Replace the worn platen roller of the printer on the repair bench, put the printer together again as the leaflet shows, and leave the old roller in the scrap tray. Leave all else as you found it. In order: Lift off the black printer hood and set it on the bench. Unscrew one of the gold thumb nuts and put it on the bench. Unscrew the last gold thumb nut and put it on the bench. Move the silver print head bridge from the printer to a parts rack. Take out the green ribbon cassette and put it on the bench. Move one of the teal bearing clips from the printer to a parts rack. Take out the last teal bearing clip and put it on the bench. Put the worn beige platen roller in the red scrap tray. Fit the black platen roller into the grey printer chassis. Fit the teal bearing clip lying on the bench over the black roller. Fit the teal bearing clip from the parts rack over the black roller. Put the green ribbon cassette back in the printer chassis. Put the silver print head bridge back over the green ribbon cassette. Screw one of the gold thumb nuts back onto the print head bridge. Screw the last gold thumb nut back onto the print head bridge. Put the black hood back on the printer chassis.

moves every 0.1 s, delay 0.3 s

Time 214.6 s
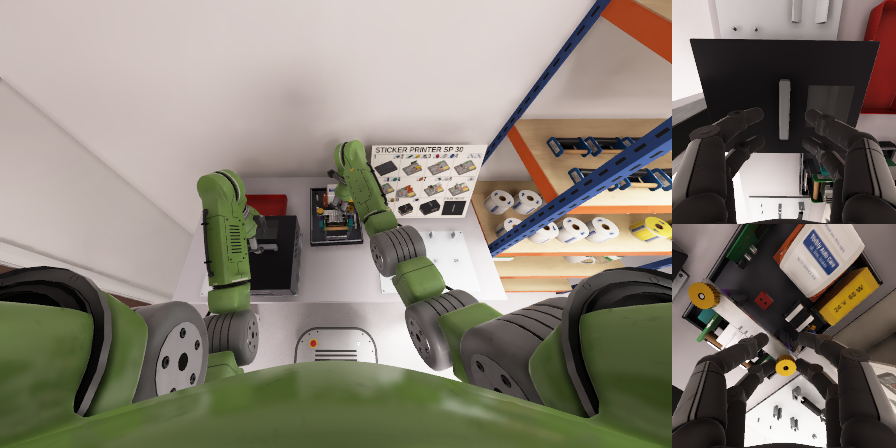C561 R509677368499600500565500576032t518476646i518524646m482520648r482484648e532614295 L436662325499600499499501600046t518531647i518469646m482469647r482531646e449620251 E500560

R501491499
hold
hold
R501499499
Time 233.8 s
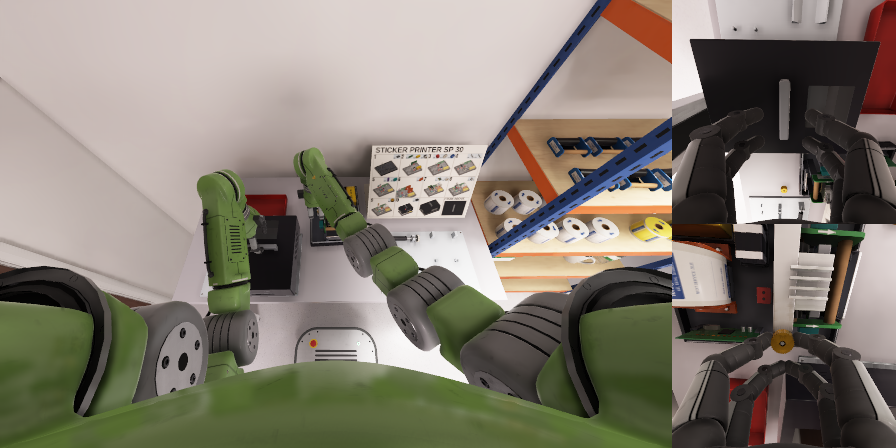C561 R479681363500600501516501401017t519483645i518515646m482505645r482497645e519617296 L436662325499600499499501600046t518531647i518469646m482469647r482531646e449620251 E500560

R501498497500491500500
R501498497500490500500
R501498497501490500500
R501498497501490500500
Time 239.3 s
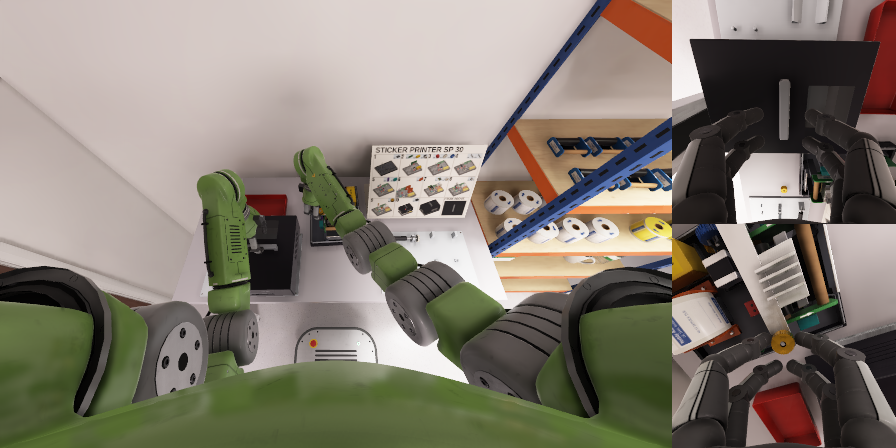C561 R479681365501600501470501404024t518479647i518520647m482510646r482491646e518616297 L436662325499600499499501600046t518531647i518469646m482469647r482531646e449620251 E500560

Rt500513495i500482493m500483491r500516491
Rt500502500i500498500m500497500r500502500
Rt500506498i500491497m500490496r500510496
Rt500518493i500475489m500475486r500526485
Rt500528485i500461476m500462471r500539470
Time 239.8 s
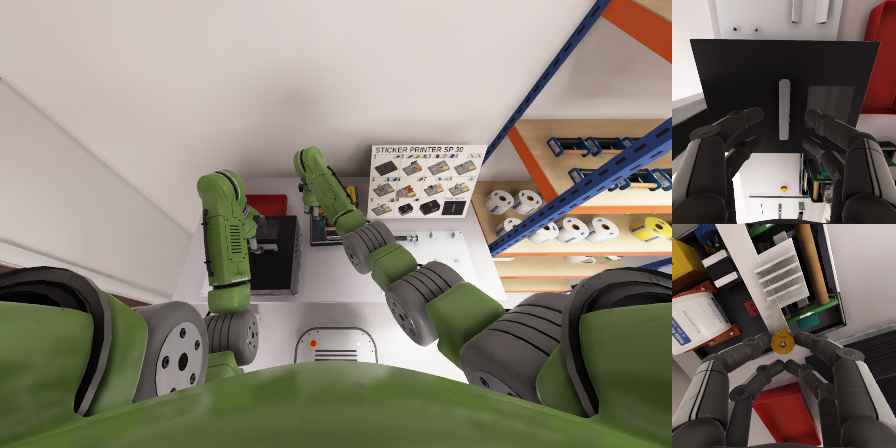C561 R479681365501600501470501404021t518481646i518518646m482506646r482494646e518616297 L436662325499600499499501600046t518531647i518469646m482469647r482531646e449620251 E500560

Rt500529484i500460474m500461469r500540468
Rt500529485i500460475m500460470r500540469
Rm500461470
hold
R500498498500498500500
R500498498500494500500
R500498497500490500500
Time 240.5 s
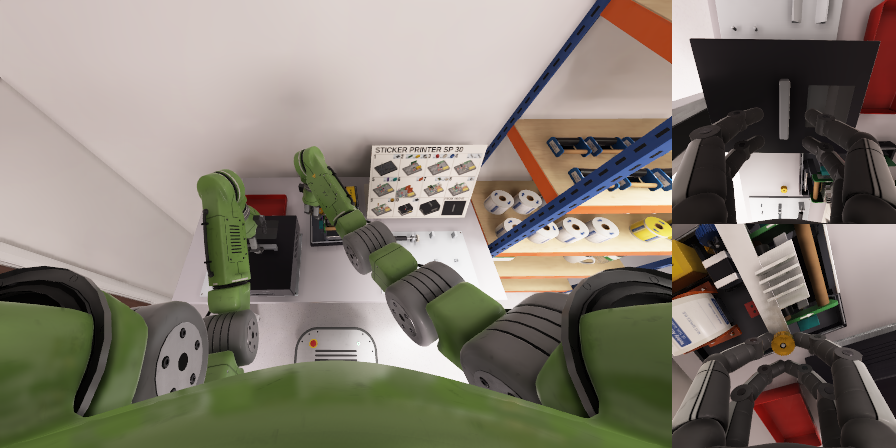C561 R480681365501600501470501404017t519483645i518516646m482505646r482496646e518616297 L436662325499600499499501600046t518531647i518469646m482469647r482531646e449620251 E500560

R500498497500489500500
R500498497500489500500
R500498497500489500500
R499498497500488500500
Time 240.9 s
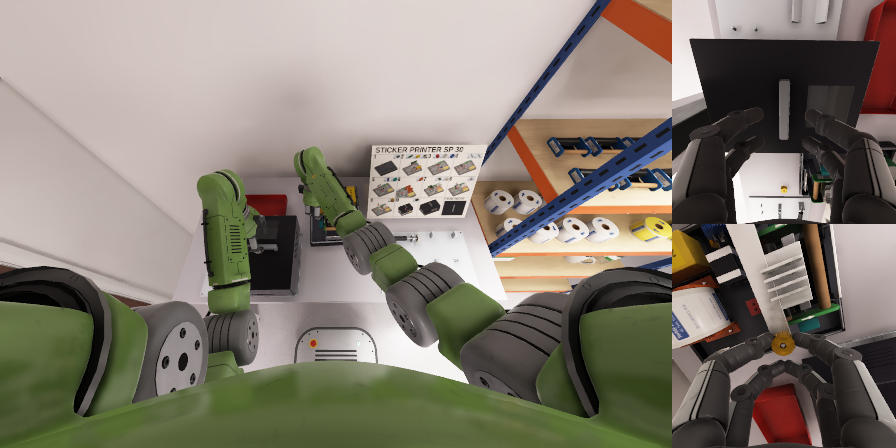C561 R480681364501600501480501402017t519483645i518516645m482505646r482496646e518616297 L436662325499600499499501600046t518531647i518469646m482469647r482531646e449620251 E500560

R499498497500488500500
R499498497500489500500
R499498496501489500500
R499498496501488500500
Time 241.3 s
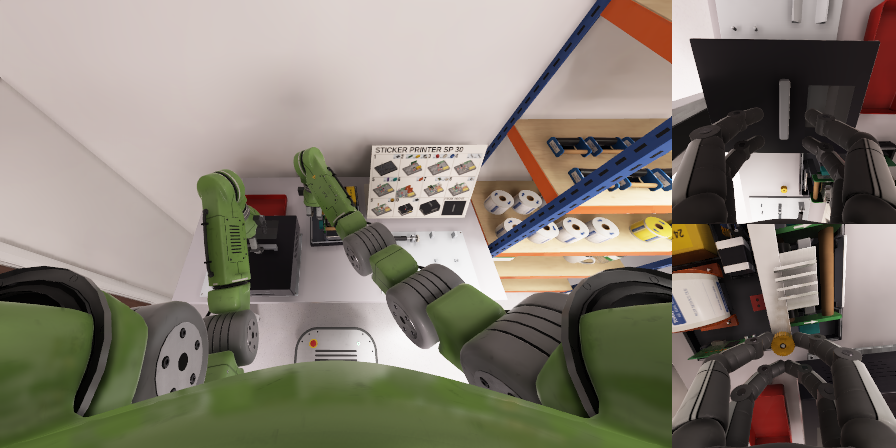C561 R480681364501600501495501400017t519483645i518516645m482505646r482496646e518616297 L436662325499600499499501600046t518531647i518469646m482469647r482531646e449620251 E500560

R500498496500488500500
R500498497500489500500
R499498497500489500500
R499498496500488500500
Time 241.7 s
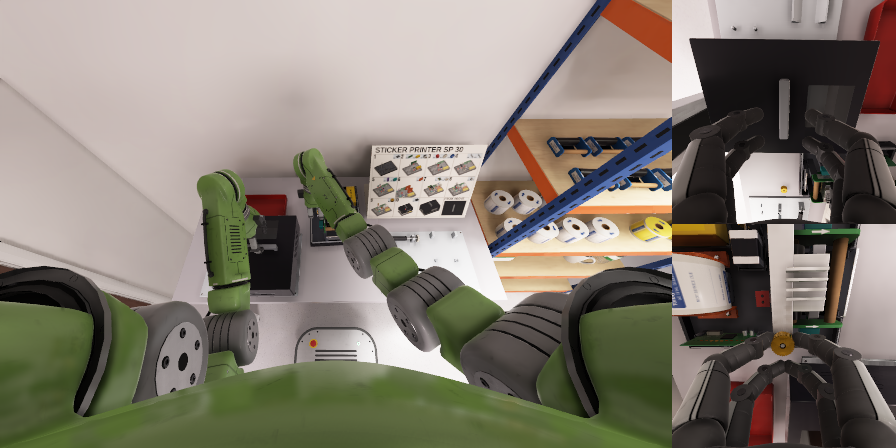C561 R480681363501600502511502401017t519483645i518516645m482505646r482496646e518617295 L436662325499600499499501600046t518531647i518469646m482469647r482531646e449620251 E500560

R500498496500488500500
R500498496500489500500
R499498496500489500500
R499498496500489500500
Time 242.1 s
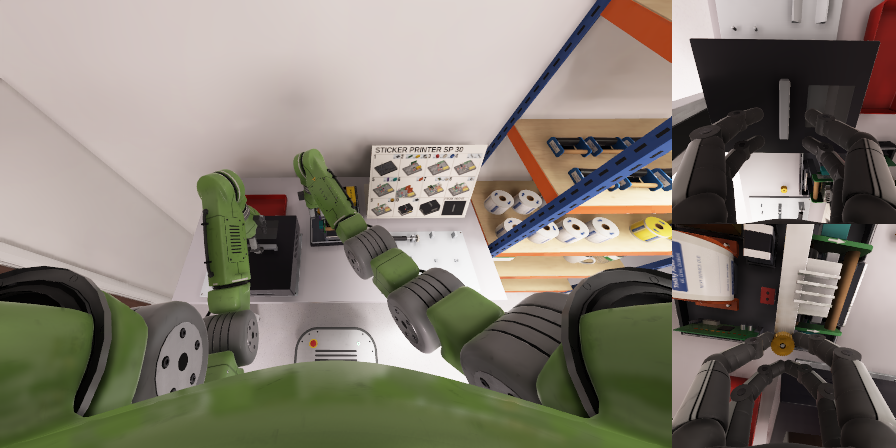C561 R480681362501600502526502403017t519483646i518515645m482505646r482496646e519617295 L436662325499600499499501600046t518531647i518469646m482469647r482531646e449620251 E500560

R500498496500488500500i501460475
R500498496500491500500i501460475
R500498497500495500500t499529485i501460475
Ri502461475
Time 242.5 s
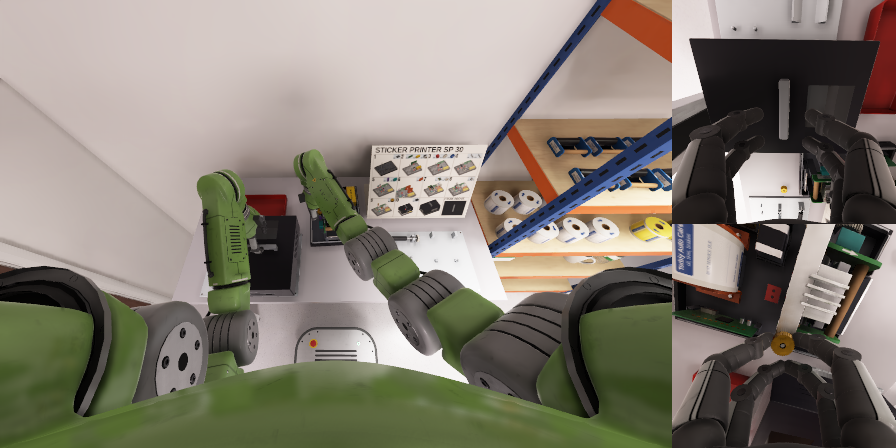C561 R480681362501600502540502409017t519483646i518516645m482505646r482496646e519618294 L436662325499600499499501600046t518531647i518469646m482469647r482531646e449620250 E500560

Ri502460475
Ri502460475
Rt499515494i501478490m500478488r500523487
R499497498t500501500i500499500m500499500r500501500
R499496498500501500500t500499500i500501500m500501500r500499500
R499495498500502500500t500499500i500501500r500499500
R500494498500505500500t500499499i500501499m500501499r500499499
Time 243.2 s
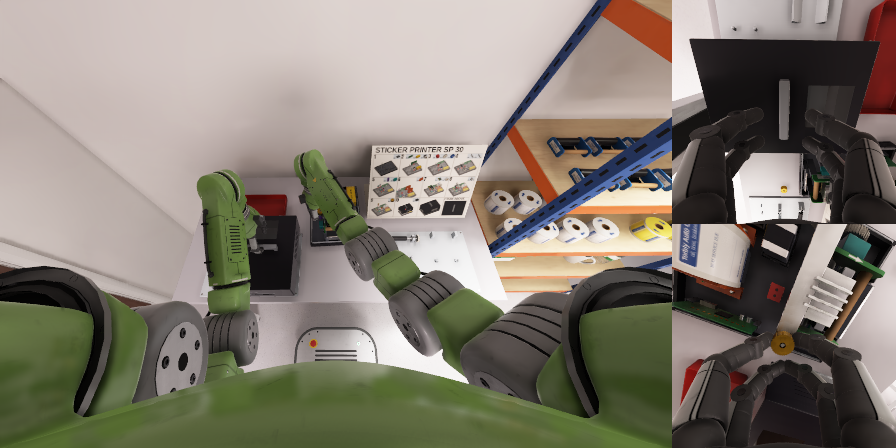C561 R480681362500600502546501411017t519482646i518516646m482505646r482496646e519618294 L436662325499600499499501600046t518531647i518469646m482469647r482531646e449620250 E500560

R501494499500508500500t500498499i500502499m500502499r500498499
R501496501500512500500t500493500i500508500m500511500r500489500
R501498502500516500500t499491500i500507500m500515500r500484500
R501499502500519500500t499495501i500504501m500513501
